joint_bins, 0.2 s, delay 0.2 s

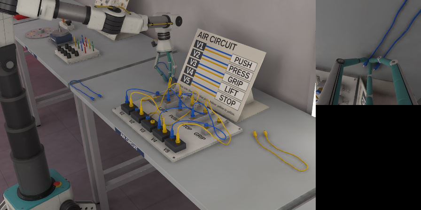R joints 65 27 -71 36 -116 81 -145, 669 -309 10, -6 -12 -99, 90 -44 0, 4, tips 0 -10 198, 6 6 197, -3 7 197. Torso joints 518. Base. Camera -544 -1766 902, 54 69 -48, 76 -64 -7

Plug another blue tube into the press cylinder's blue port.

131 131 128 134 129 133 132 20 128 128 128 128 128 128 127 128 128 128 128 128 128
